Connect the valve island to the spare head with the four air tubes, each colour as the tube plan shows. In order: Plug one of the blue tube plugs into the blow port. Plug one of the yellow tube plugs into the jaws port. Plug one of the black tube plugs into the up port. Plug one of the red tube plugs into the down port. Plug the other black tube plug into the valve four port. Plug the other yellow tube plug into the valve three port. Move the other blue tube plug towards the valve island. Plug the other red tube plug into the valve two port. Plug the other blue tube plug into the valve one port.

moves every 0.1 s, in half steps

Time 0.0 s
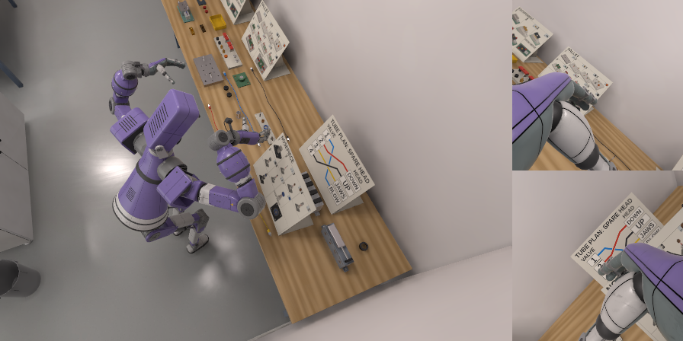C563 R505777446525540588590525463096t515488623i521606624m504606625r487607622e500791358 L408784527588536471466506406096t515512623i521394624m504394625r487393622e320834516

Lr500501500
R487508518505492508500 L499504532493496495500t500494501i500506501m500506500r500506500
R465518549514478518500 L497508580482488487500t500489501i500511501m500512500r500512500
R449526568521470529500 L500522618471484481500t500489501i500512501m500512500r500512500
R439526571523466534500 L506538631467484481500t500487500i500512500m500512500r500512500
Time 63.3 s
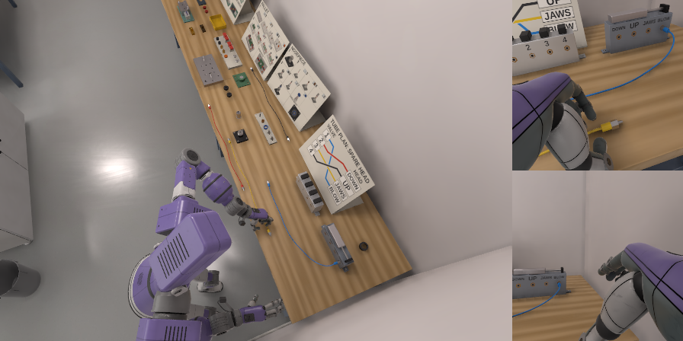C563 R518846274557563553581445478096t515488623i521606624m504606625r487607622e404848227 L515869357517590459408500462016t517475606i517432608m506457574r490460566e429798411

hold
hold
L522516498
L542534498
L543540496
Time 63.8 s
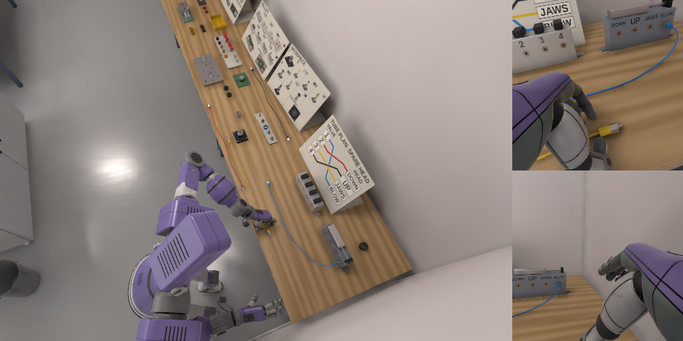C563 R518846274557563553581445478096t515488623i521606624m504606625r487607622e404848227 L520874357517590460408500461016t517475606i517432608m506457574r490460566e433802410

L527538492t500498500i500503500
L513534489t500495500i500505500
L507528488
L504516493i500505500
Li500505500
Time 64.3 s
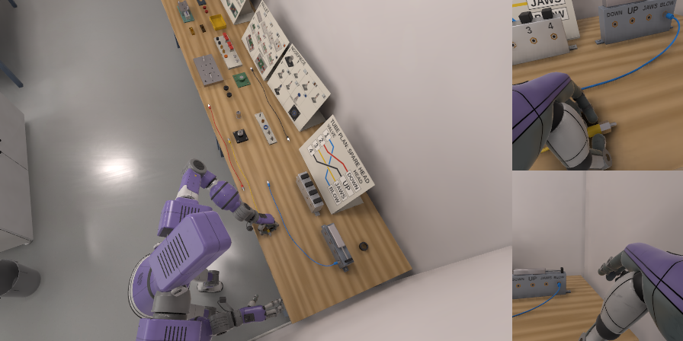C563 R518846274557563553581445478096t515488623i521606624m504606625r487607622e404848227 L523880354517590460408500462008t517470606i518437608m506457574r490460566e434812406

Lt500499500i500505500
Lt500498500i501505500
Lt500496500i501505500
Li501505500
Lt499496500i500505500
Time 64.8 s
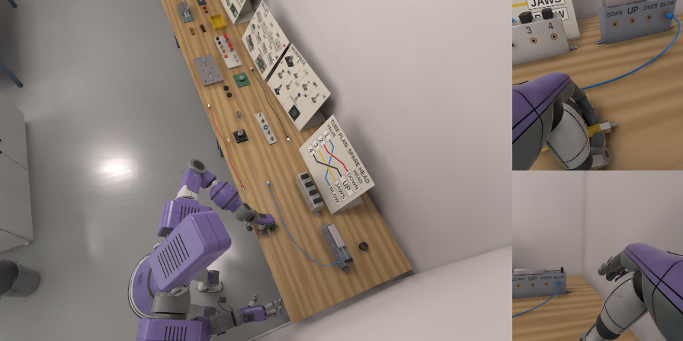C563 R518846274557563553581445478096t515488623i521606624m504606625r487607622e404848227 L524880354517590460408500462003t518468606i519443608m506457574r490460566e434812406

Lt500497499i500503498m500500499
Lt501493497i501506496m500500497r500500497
Lt501490495i502509494
Lm500500497r500500497
Lt500490495i502511494m500500497r500500497
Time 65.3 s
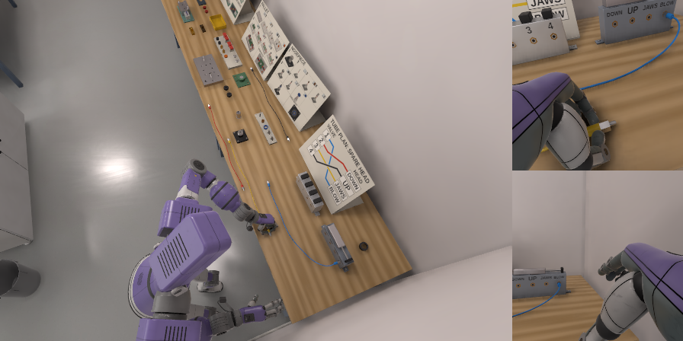C563 R518846274557563553581445478096t515488623i521606624m504606625r487607622e404848227 L524880354517590460408500462001t518466606i519444607m507457571r490460563e434813406

L500498500m500500497
L508478498495492504500m500500497r500500497
L518454492490484506500t501491496i502509495m500500497r500499497
L529442484486478506500t500495498i501506497m500500497
L536444479483474507500t500494497i501507496m500500497r500499497
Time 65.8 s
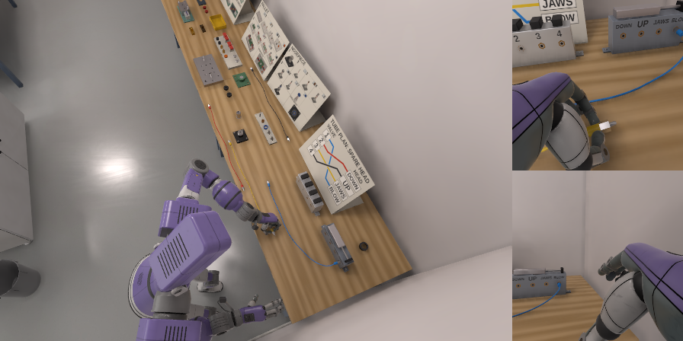C563 R518846274557563553581445478096t515488623i521606624m504606625r487607622e404848227 L528871352519587455414493450001t518466606i519444608m507457566r490459558e437812406

L546462473478466511500t501492496i501508496m500500497r500499498
L554486468475462512500t501491495i502509495m500499498
L558498463475460512500t501490495i502510494r500499499e552574442
L562500461475458514500i502511494m500499499r500499499
L559502462475458514500m500499499
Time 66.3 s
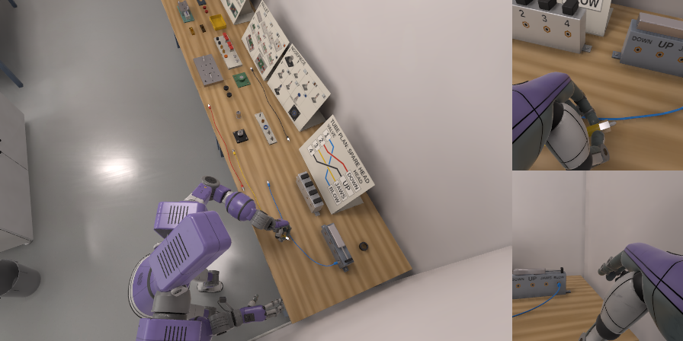C563 R518846274557563553581445478096t515488623i521606624m504606625r487607622e404848227 L544867342528578444439469427001t517466606i519444608m507456563r490457556e450829393

L558504461473458513500
L559502462474458511500
L559502462475458512500
L559502462475458514500
L560502460475456514500
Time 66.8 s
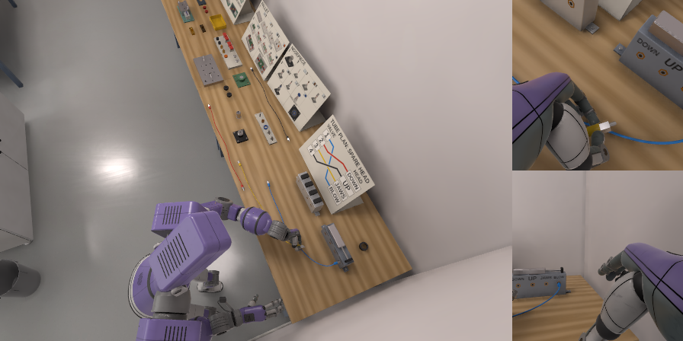C563 R518846274557563553581445478096t515488623i521606624m504606625r487607622e404848227 L561867331543567439476444421002t517466606i519444608m507455563r490457556e466841372

L559502459475458514500e559506428
L558502461475458512500
L558502461474458511500
L560502460474458511500
L562502465475460512500
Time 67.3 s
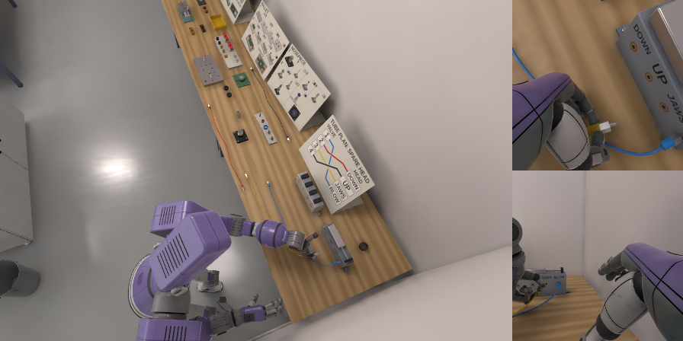C563 R518846274557563553581445478096t515488623i521606624m504606625r487607622e404848227 L578868321559558444512425435002t517466606i519444608m507455563r490457556e481840352

L562504474481466510500
L556506494490480506500
L545506509496492503500
L526504512
L509500505
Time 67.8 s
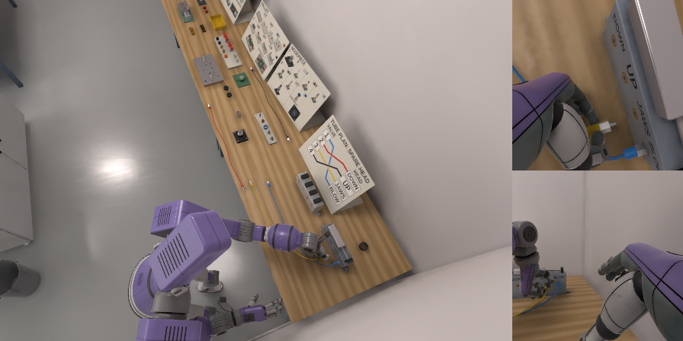C563 R518846274557563553581445478096t515488623i521606624m504606625r487607622e404848227 L589869320563557447524421443002t517466606i519444608m507455563r490457556e492833343

Lt502491495i502509495
Lt501495497i501506497
Lt501496498i501505498
hold
hold
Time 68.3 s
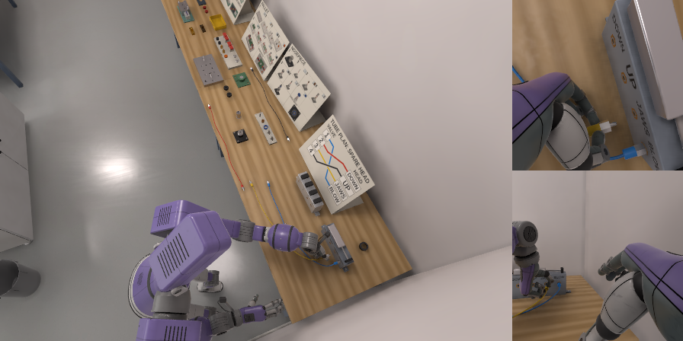C563 R518846274557563553581445478096t515488623i521606624m504606625r487607622e404848227 L589869320563557448523421443002t518466606i519444608m507455563r490457556e492833343

hold
hold
hold
hold
L507500504
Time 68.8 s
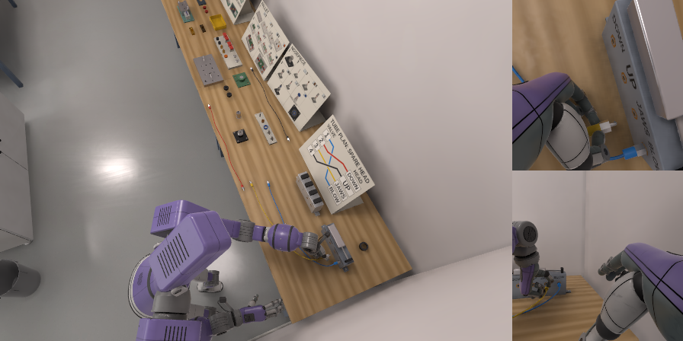C563 R518846274557563553581445478096t515488623i521606624m504606625r487607622e404848227 L589869320563557448523421443002t518466606i519444608m507455563r490457556e492833343

L515500510497500501500
L517500511
L515502510
L516500509500498500500
L515498506
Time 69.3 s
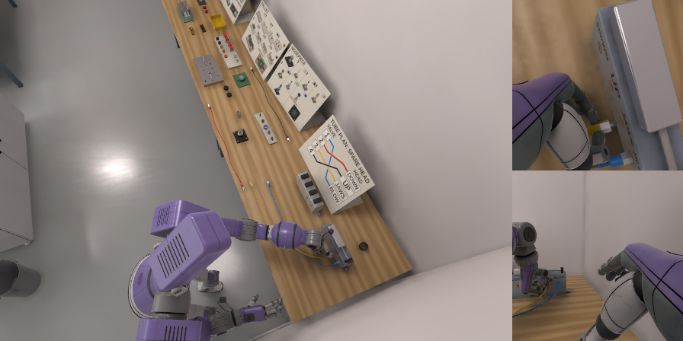C563 R518846274557563553581445478096t515488623i521606624m504606625r487607622e404848227 L594869323563556447524421444002t518466606i519444608m507455563r490457556e495830343

L512500504
L510500503
L510498503
L512496504
L514496503t501495497i501507496
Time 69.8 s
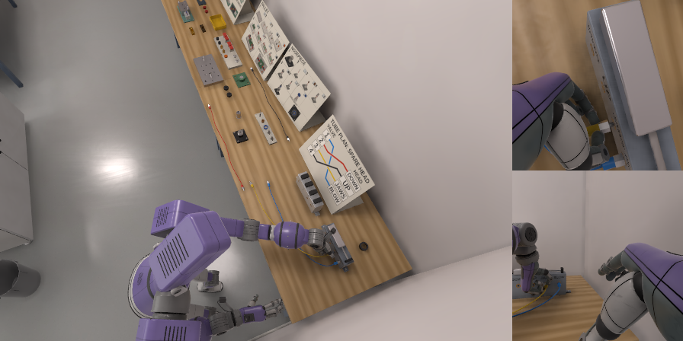C563 R518846274557563553581445478096t515488623i521606624m504606625r487607622e404848227 L596869324563557447524421444002t517466606i519443608m507455563r490457556e497827343

L514494503t501494497i501508496
L515494506t502493496i502509495
L515494506t502492496i502510495
L515492506t503491496i502511494
L517490507t503490495
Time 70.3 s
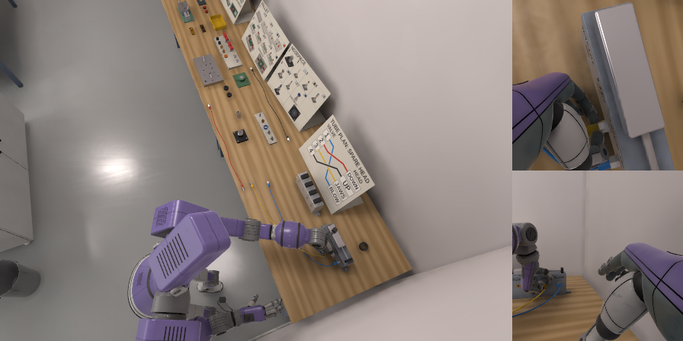C563 R518846274557563553581445478096t515488623i521606624m504606625r487607622e404848227 L598869324563557447525421444002t517465606i519443608m507455563r490457556e499826342

L512490507
hold
L507494504
L502498501
L498500499
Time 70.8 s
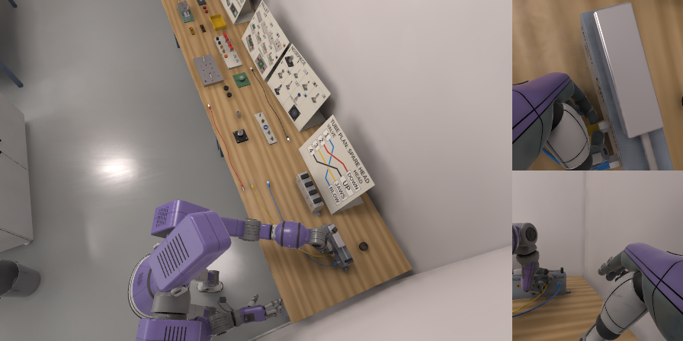C563 R518846274557563553581445478096t515488623i521606624m504606625r487607622e404848227 L598869324564557447524421444001t518465606i519443608m507455563r490457556e499826342

L496502500
L496502500
Lt501494497i501508495
Lt501492496i502509494
Lt501491495i502510494
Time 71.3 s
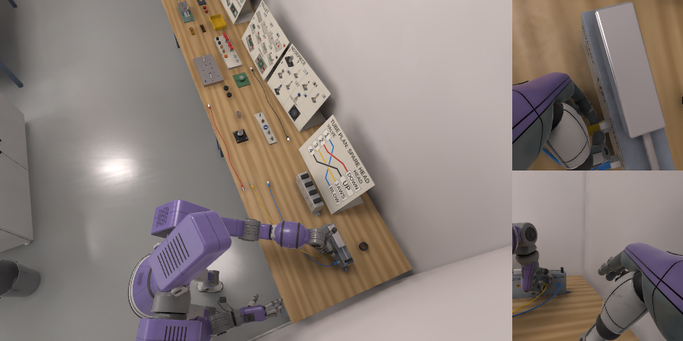C563 R518846274557563553581445478096t515488623i521606624m504606625r487607622e404848227 L597869324564556447524421444002t519466606i519444608m507455563r490457556e498827343

Lt501490495i502511494
Lt501491496i501510494
Lt501490495i502511494
Li502511493
Li500511493
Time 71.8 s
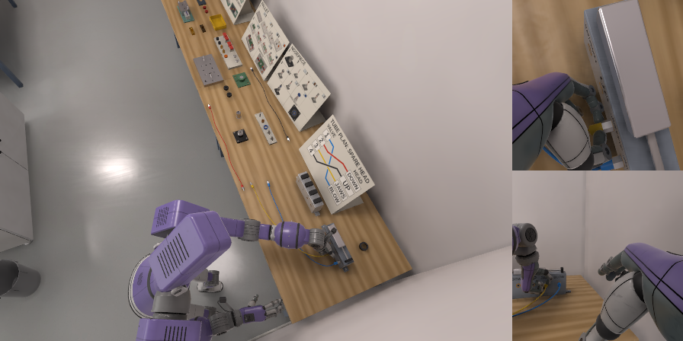C563 R518847274557563553581445478096t515488623i521606624m504606625r487607622e404848227 L596870324563557447525421444002t520467607i526444609m507455563r490457556e498827342

Li496511492
Lt500489494i495512491
hold
hold
Li502510494
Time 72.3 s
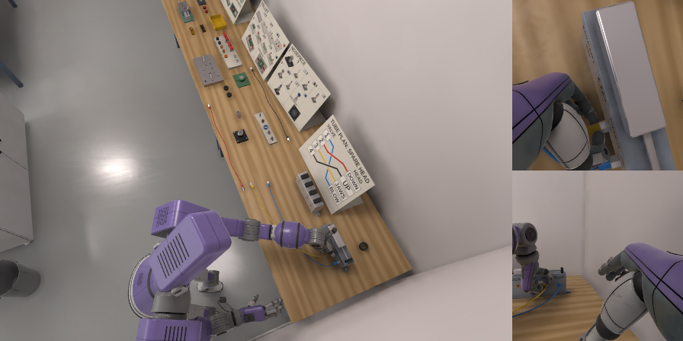C563 R518846274557563553581445478096t515488623i521606624m504606625r487607622e404848227 L597869324564557447524421444001t518466606i519444608m507455563r490457556e498827342

Lt502492496i502508495
Lt501495498i501505497
L500502500t500498499i500503499
L502502501t499500500i499500500
Lt500501500i500499500
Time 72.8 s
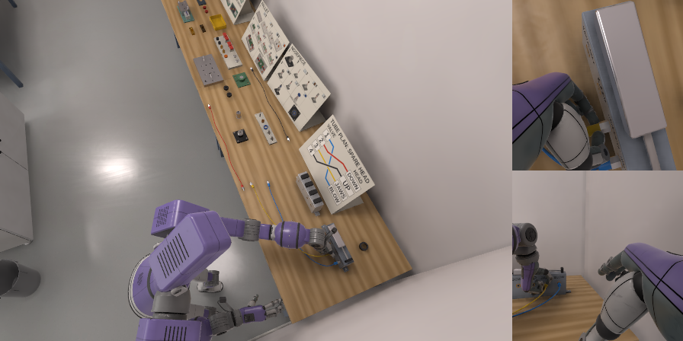C563 R518846274557563553581445478096t515488623i521606624m504606625r487607622e404848227 L597869324563557447524421444003t517466607i518443609m507455563r490457556e498827342

L502500501t501502500i500499499
Lt501503500i500498499
Lt501504499i500497499
Lt499510499i498489499m500501505r500502504
Lt499508500i499490500m500501506r500503506
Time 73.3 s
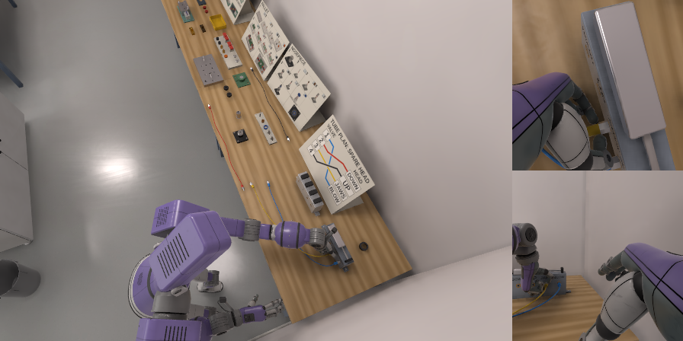C563 R518846274557563553581445478096t515488623i521606624m504606625r487607622e404848227 L597869324564557447524421444014t518474606i518436607m507456565r490458557e498826342

L486488509t499503500i499493500m500500507r500502508e490510519
L465474522500502500500m500500506
L455470537506514497500t500498500m500500505r500500504
L454468548512528491500m500501504
L460472549518538487500r500500502
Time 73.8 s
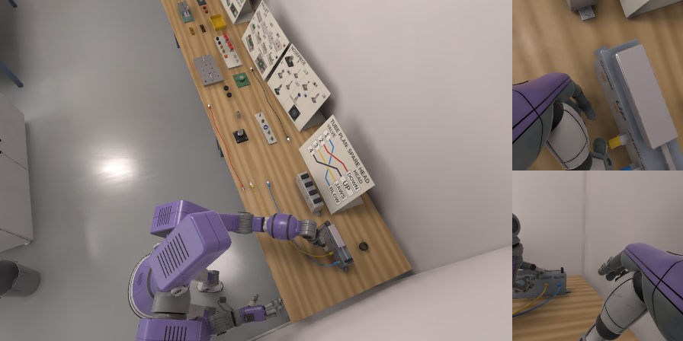C563 R518846274557563553581445478096t515488623i521606624m504606625r487607622e404848227 L588862333559557443512424436016t517475606i517431608m507457574r490460565e491832352

L465474552522544485500
L468476551522544485500
L468476551522544485500
L469476549522544485500
L468476551521544486500
